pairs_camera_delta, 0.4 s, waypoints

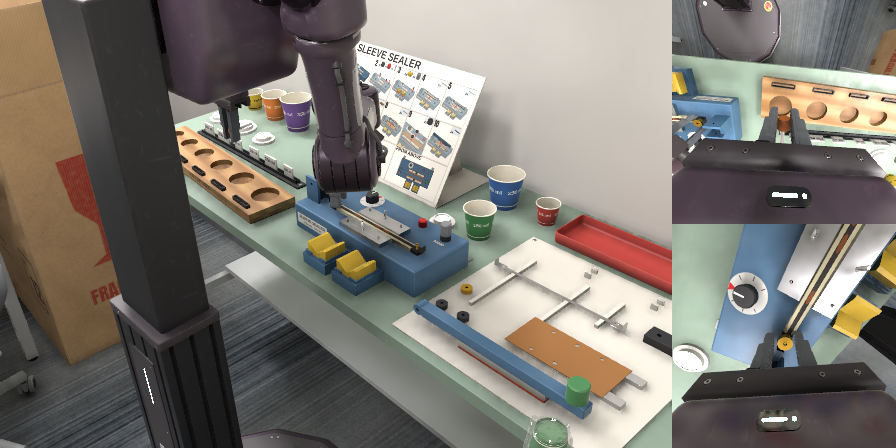R 6 -56 1429, 6 85 52, -31 51 -80, 29. L -222 -191 1465, 6 85 52, -64 -37 68, 17. Base. Camera 779, -6 -85 -52

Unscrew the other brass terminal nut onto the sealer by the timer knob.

R: position x=-2 y=+3 z=-2 rotation rx=+2.3 ry=+35.6 rz=+21.9 | L: position x=+0 y=+0 z=+0 rotation rx=+0.4 ry=-0.5 rz=-0.4 grip=-17 | base forward=+0 left=+0 turn_left=+0.0
